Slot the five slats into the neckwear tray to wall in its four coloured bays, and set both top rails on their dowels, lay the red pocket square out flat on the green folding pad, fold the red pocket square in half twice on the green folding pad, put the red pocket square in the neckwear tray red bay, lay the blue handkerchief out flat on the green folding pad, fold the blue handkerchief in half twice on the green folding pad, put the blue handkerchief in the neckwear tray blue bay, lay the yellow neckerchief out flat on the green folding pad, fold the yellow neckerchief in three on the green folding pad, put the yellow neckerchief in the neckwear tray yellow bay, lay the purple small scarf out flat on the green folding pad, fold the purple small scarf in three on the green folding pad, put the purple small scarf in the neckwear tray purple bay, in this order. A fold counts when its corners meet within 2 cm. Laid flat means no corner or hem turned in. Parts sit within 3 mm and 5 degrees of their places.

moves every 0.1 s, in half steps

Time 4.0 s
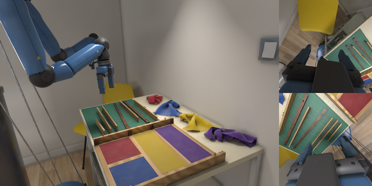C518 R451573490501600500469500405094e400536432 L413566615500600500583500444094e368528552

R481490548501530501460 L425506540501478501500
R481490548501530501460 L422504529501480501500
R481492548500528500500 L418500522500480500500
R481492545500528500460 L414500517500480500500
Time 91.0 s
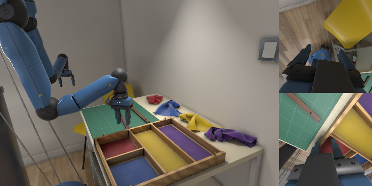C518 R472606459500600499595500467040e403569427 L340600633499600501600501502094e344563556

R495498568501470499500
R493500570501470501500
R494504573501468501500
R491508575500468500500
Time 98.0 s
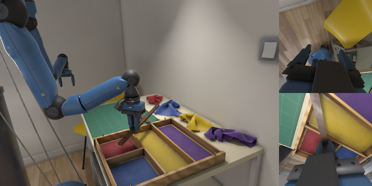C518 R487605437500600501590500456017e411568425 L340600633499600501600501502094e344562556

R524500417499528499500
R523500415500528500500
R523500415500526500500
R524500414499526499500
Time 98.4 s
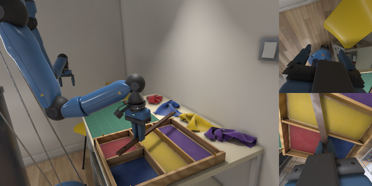C518 R492605418500600501579500438017e415567420 L340600633499600501600501502094e344562556

R523500415499528499500
R523500415500528500500
R523500415500526500500
R523502413497526500500
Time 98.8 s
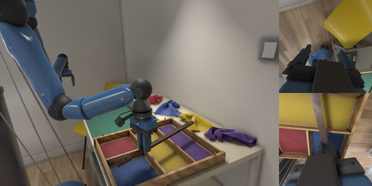C518 R498605397500600500562500422017e421564415 L340600633499600501600501502094e344562556

R521502411497528500500
R521502414500526500500
R522502420501524499500
R517506437499520499500
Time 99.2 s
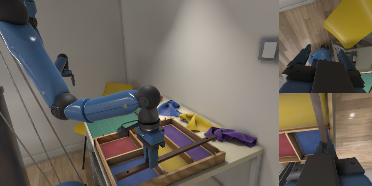C518 R502606378500600501546500411017e428561407 L340600633499600501600501502094e344562556

R512510454499516499500
R506514476
R502516491
R503512500
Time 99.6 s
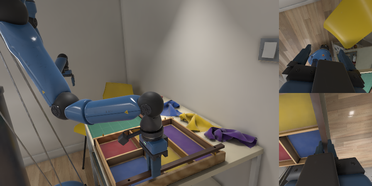C518 R503610373500600500541500409017e430559404 L340600633499600501600501502094e344562556

R501508501
hold
R500500500500502500500
R500500500
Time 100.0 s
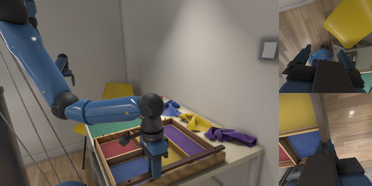C518 R504610374500600500541500409017e430559405 L340600633499600501600501502094e344562556

hold
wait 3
R500502500
R500504500500498500500
R501506501
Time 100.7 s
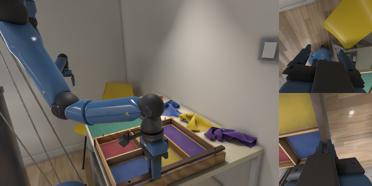C518 R504611374500600500541500409017e430559405 L340600633499600501600501502094e344562556

R501506501
hold
hold
hold
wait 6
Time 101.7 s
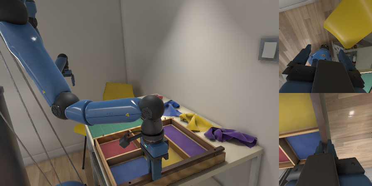C518 R504612374500600500541500409017e430559405 L340600633499600501600501502094e344562556

R500502500
hold
R500504500
R500506500
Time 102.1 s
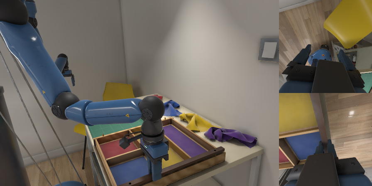C518 R504613374500600500541500409017e430559405 L340600633499600501600501502094e344562556

R500508500
R500508500
R500508500
R500508500
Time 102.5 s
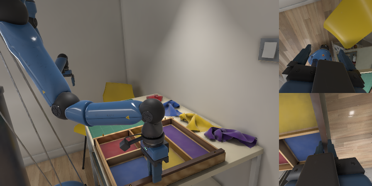C518 R504615374500600500541500409017e430559405 L340600633499600501600501502094e344562556

R500506500
R500506500
hold
R499506501
hold
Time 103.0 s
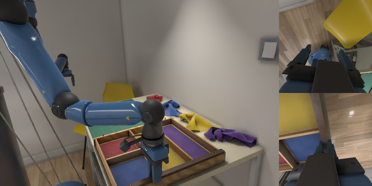C518 R504615374500600500541499409017e430559405 L340600633499600501600501502094e344562556

R501500499
R500500500
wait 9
R500500500500500500523
hold
hold
hold
hold
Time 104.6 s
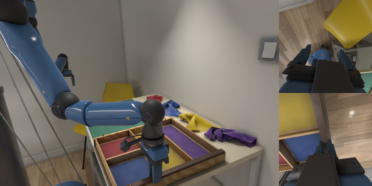C518 R504615374500600500541500409017e430559405 L340600633499600501600501502094e344562556

hold
hold
hold
hold
hold
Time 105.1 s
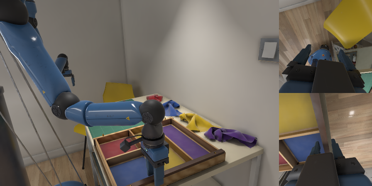C518 R504616374500600500541500409040e430559405 L340600633499600501600501502094e344562556

R497490500
R497478500
R499468501
R499462507500498500500
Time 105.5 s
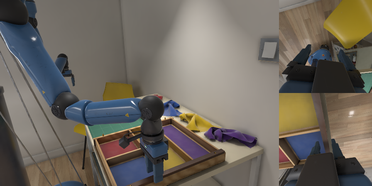C518 R504612374500600500541500409040e430559405 L340600633499600501600501502094e344562556

R498466526500492500500
R496474545500486500500
R495486565500480500500
R491496581500476500500
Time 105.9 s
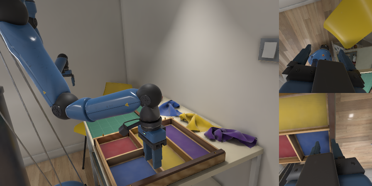C518 R503606383501600500550499413040e428561409 L340600633499600501600501502094e344562556

R491498587500474500500
R491500587501474501500
R493500588501474501500
R493500588500474500500
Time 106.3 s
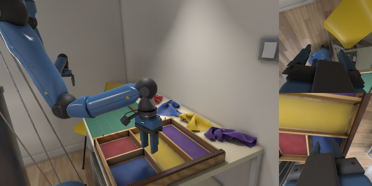C518 R501605400500600500564499424040e424563416 L340600633499600501600501502094e344563556

R493500588500472500500
R491502587501472501500
R491500587501474501500
R491498587501474501500
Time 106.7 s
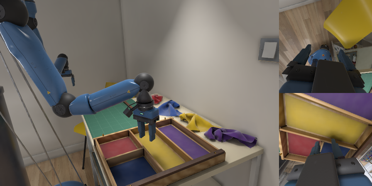C518 R500606422500600499580499441040e422564422 L340600633499600501600501502094e344563556

R492498590501474499500
R492500590501474499500
R492500590501474501500
R493498591501472501500
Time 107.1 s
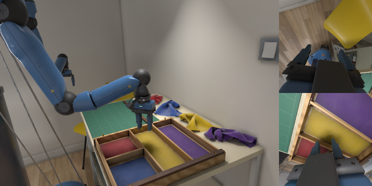C518 R498605442500600500591500458040e421564428 L340600633499600501600501502094e344563556

R493500588500472500500
R493500588500474500500
R492500590503474500500
R490500588503474500500
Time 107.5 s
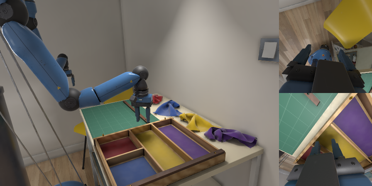C518 R496606462500600500598500478040e423563434 L340600633499600501600501502094e344562556

R490502588500472500500
R490504588500472500500
R491508587501472501500
R493512585503472500500
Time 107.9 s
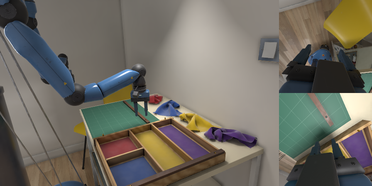C518 R494606479500600499600500496040e426560442 L340600633499600501600501502094e344563556

R491510587501470499500
R491510587500470500500
R490510588500470500500
R490510585501472499500
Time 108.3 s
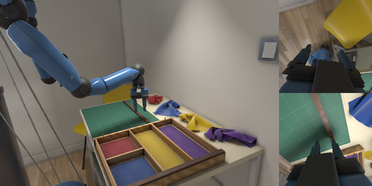C518 R493609499500600499598500519040e430555453 L340600633499600501600501502094e344563556

R491510575503474500500
R492508563501478501500
R494506546500484500500
R496504534501488499500
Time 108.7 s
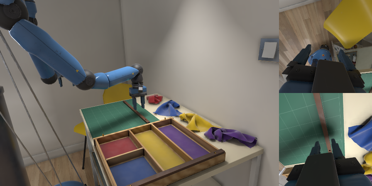C518 R491612516500600499592500538040e433549461 L340600633499600501600501502094e344562556

R498502517
hold
hold
hold
hold
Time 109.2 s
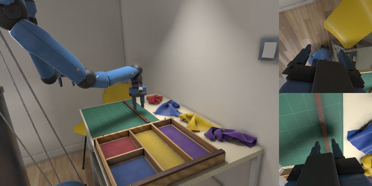C518 R491612518500600500591500540040e433548463 L340600633499600501600501502094e344562556

hold
R500498500
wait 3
R500506500
R500512500
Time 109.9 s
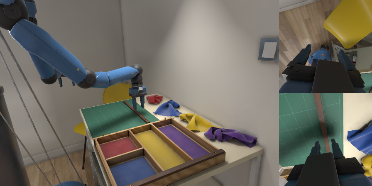C518 R491613518500600500591500540040e433548463 L340600633499600501600501502094e344562556

R501520501
R503526500
R501528499
R500530500
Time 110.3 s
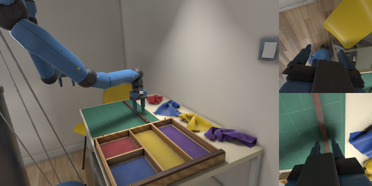C518 R491619518500600500591500540040e434547463 L340600633499600501600501502094e344562556

R500530500
R501528499
R501520499
R500512500
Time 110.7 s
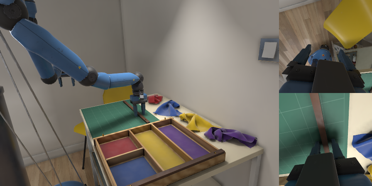C518 R491624518500600500591500540040e435546464 L340600633499600501600501502094e344562556

hold
R500500500
hold
hold
R500500500500500500460
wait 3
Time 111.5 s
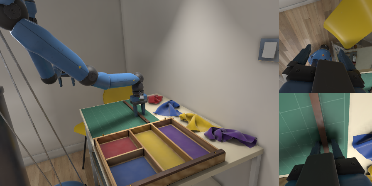C518 R491625518500600500591500540034e435545464 L340600633499600501600501502094e344562556

hold
hold
hold
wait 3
R499488499
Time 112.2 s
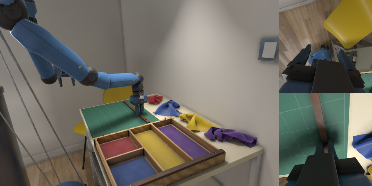C518 R491624518500600500591500540017e435545464 L340600633499600501600501502094e344562556

R499478499
R500466500
R500456500
R500452500
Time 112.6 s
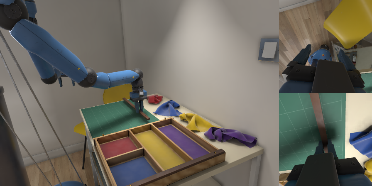C518 R491617518501600500591499540017e434547463 L340600633499600501600501502094e344562556

R499452499
R497456492499504501500
R494464483499512501500
R492478471501520501500
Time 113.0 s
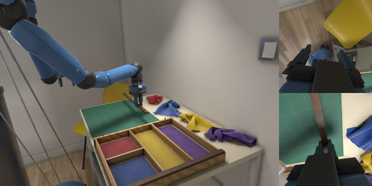C518 R490608516500600500593500537017e432549461 L340600633499600501600501502094e344562556

R487490461501526501500
R485494457500528500500
R484496455500530500500
R482498454499532501500
